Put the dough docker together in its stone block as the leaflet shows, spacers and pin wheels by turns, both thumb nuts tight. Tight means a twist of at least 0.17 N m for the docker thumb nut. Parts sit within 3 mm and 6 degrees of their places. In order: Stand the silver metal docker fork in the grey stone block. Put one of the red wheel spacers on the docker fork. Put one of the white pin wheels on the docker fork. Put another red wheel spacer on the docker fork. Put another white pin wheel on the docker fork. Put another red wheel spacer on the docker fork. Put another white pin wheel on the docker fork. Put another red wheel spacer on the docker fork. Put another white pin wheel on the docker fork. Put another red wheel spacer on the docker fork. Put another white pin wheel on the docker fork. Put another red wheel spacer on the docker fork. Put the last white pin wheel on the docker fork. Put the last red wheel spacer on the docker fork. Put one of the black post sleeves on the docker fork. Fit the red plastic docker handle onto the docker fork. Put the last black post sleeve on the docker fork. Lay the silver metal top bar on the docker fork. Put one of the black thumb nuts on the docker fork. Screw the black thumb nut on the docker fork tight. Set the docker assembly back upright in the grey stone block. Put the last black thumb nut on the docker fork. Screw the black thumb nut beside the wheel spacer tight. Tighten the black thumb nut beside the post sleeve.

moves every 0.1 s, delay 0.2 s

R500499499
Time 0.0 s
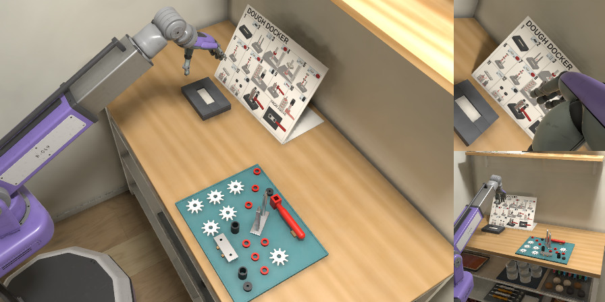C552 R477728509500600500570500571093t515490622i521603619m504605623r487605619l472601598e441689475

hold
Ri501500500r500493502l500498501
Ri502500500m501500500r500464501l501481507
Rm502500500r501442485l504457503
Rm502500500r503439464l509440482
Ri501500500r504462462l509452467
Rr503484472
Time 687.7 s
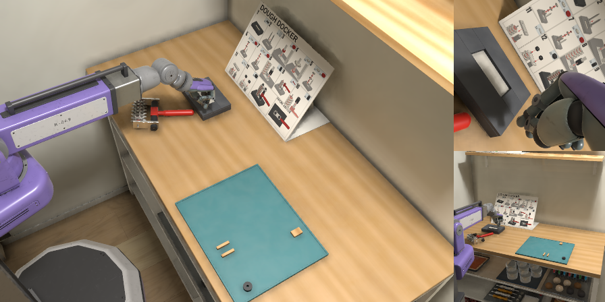C552 R477779515519597483575497566000t515557617i523548619m505543619r492529570l483531563e429728486

Rt501502499i499497499m500500501
Rt502505497i499495498m500499499r500500499l501500501
Rt502508496i498494498m500498499r500500497l501500499
Rt501496502i499500500m500504502r500500498
Rt500495503i500501501r500500501l500500501
Rt501498501i500499500m500503502l500500502
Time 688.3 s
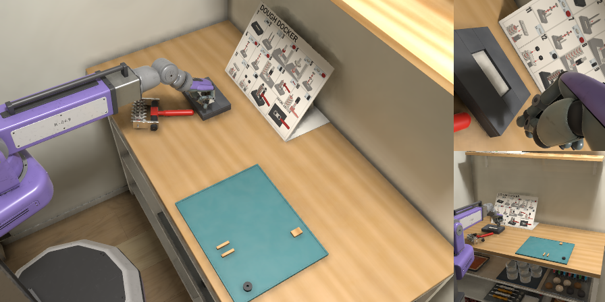C552 R477779515519597483575497566000t515556617i523548619m506543619r492529569l483531563e429728486

Rt502501499i499497499m500501501r500500501
Rt501497502i499499500m500503502
hold
Rt501499500i499498499m500502501
Rt501498500i500498499m501502501
Rt502500500i499497499
Rt502506497i498495498m500499499r500500498l501500500
Rt501502499i499497499m500501500l501500499
Rt502501500i499497499m500502501
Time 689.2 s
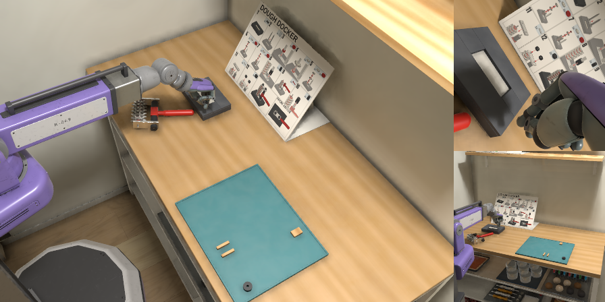C552 R477779515519597483575497566000t515556617i523548619m506543619r492529571l483531564e429728486

Rt502504498i499496498m500500501
Rt502500500i499498499m500502501
Rt501498501i499499500m500502502
Rt502501499i499498499m500501500l500500501
Rt502505497i499495498m500499499
Rr499500499l501500500
Rt502505497r499500498l501500499
Rt501498501i499499500m500503502l501500500
Rt501496502i499500500m501504503r500501500
Rt501498501i499499500m500503502r500500501l500501502
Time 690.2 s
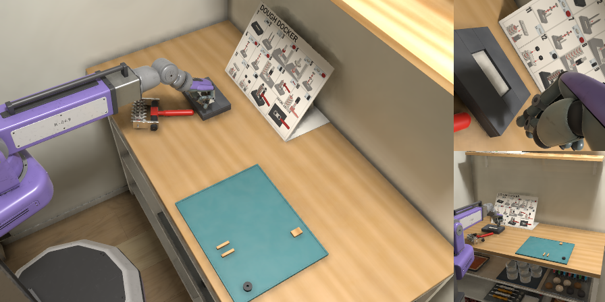C552 R477779515519597483575497566000t515556617i523548619m505544619r492530569l483531562e429728486

Rt502501500i499497499m500501501
Rt501500500i499498499m500502501
Rt501492503i501505502m501509503r500500501l501500502
Rt500476505i501517504m501522504r500501503l500500504
Rt500466505i501521504m501532505r499502507l500500505
Rt500464506i501521503m501530505
Ri503522503r500501503l500501502
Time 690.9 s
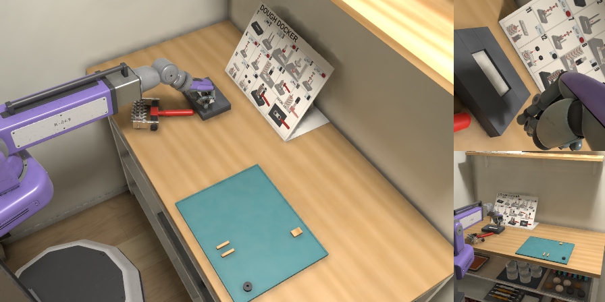C552 R477779515519597483575497566000t515555615i523552620m505545617r492530573l482531566e429728486

Ri501518501m501528509r500500501l500501502
Ri499507499m500510501
Rm500503500
hold
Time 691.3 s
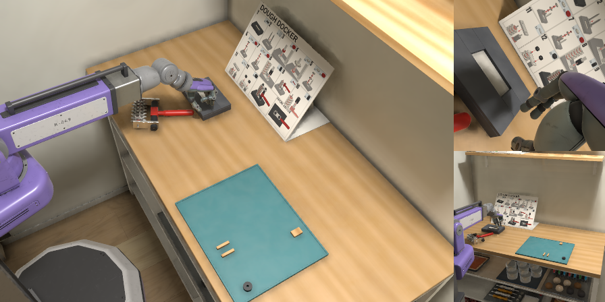C552 R477779515519597483575497566037t515522622i525573623m506574622r491531578l482532569e429728486

hold
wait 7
B496500500
B485500500
B470500500
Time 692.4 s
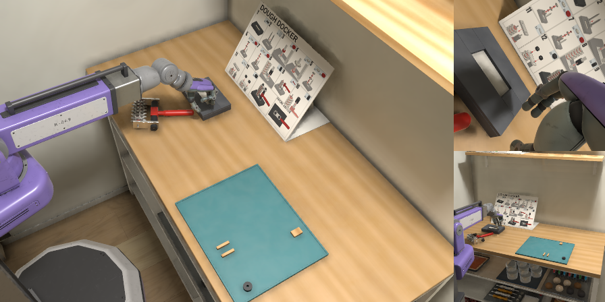C552 R477779515519597483575497566041t515519622i524576623m506575622r491531578l482532570e429728486

B457500500
R498498498 B448500500
B446500500
B448500500
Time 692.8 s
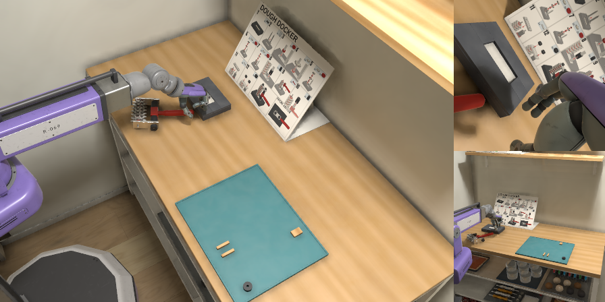C552 R469779506519597483575497566041t515519622i524576623m506575622r491531578l482532570e421728477

B455500500
B467500500
B482500500
hold
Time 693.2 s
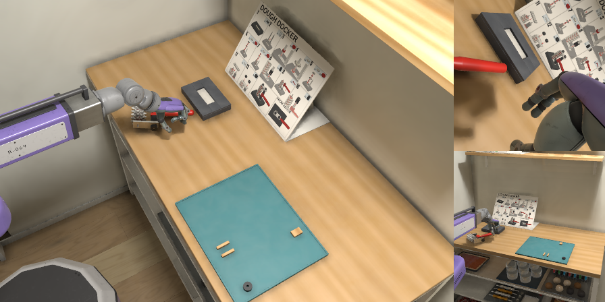C552 R453779490519597483575497566041t515519622i524576623m506575622r491531578l482532570e405728462

hold
hold
hold
hold
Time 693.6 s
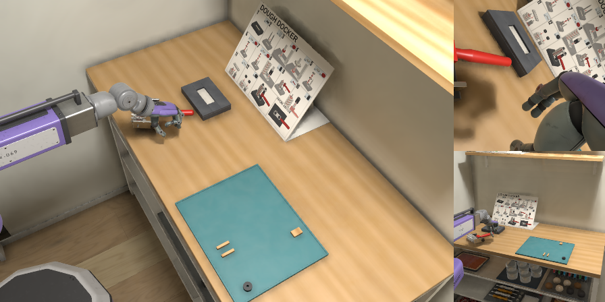C552 R450779487519597483575497566041t515519622i524576623m506575622r491531578l482532570e402728459

hold
hold
Rt500499500i500502500m500499500
Rt500492501i498510500m499490497
Rt500482502i496519499m499475486
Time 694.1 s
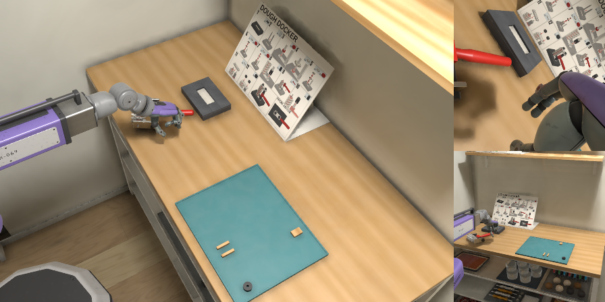C552 R450779487519597483575497566041t515519622i524576623m506575622r491531578l482532570e402728459

Rt500476500i494523496m499469477
Rt500478499i494518496m501473470
Rm501485478
Rt500494499m501494491
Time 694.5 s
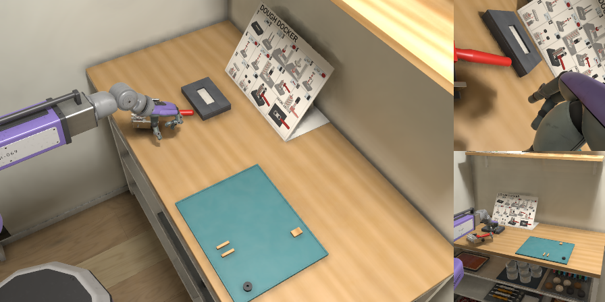C552 R450779487519597483575497566058t515499624i519597621m505547605r491531578l482532570e402728459

Rm500498495
hold
R498499500503502502500t500504500i499497501
R496500501507505504500t500508500i499493502
R495501501510508506500t500510500i500491503
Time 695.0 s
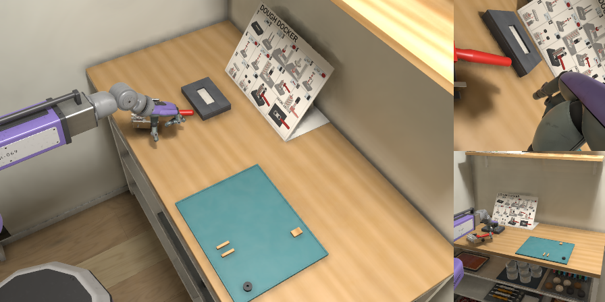C552 R450779487519597483575497566065t515490622i516603619m506537588r491531578l482532570e402728459

R494501501511509507500t500511500i500490503
R493501500511509507500t500511500i500490502
R493501500512509507500t500511500i500490502
R493501500512509507500t500509500i500489501
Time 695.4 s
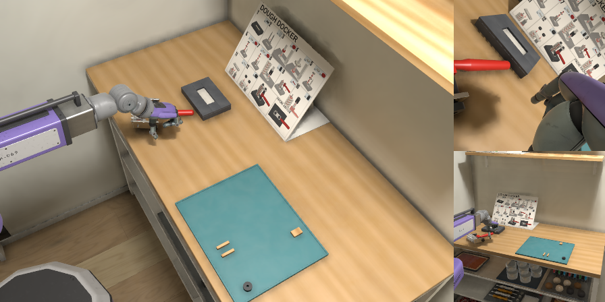C552 R448780488510599493581496559050t515500622i515594621m506536587r491531578l482532570e402728457

R494501500512509507500t500507500i500489501
R494501500512509507500t500506500i500494500
R494502500512509507500t500505500i500497500
R494503500511509507500t500505500
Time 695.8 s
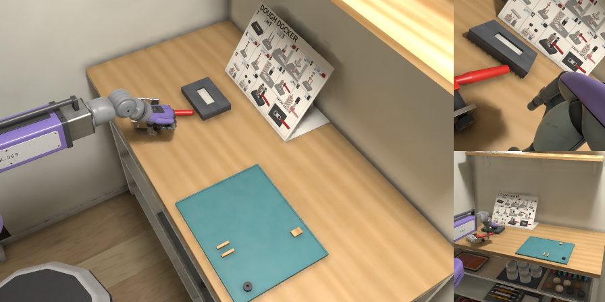C552 R445781489500600509588496547031t515512622i516581623m506536587r491531578l482532570e401729454

R494503501511509507500t500505500i499497500
R494502501512509507500t500498499i500496500
R493501501512509507500t500502499i500491500m501499497r500499497l501500498
R493501501512509507500t500499500i500498500m501500500r500500499l500501501
